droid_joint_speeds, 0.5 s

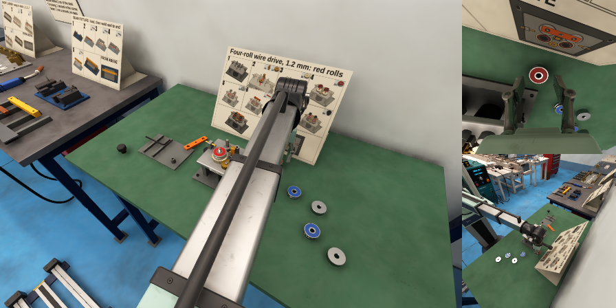R joints -9 89 159 159 0 -89 -9, 819 121 40, 0 0 -100, 31 -95 0, 54. Torso joints 650. Base. Camera 343 -3 546, 58 37 -72, 52 -85 -2

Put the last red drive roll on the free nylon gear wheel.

[0.00, -0.04, 0.000, 0.000, 0.00, 0.04, 0.00, 0.44, 0.000, 0.000, 0.000, 0.000]
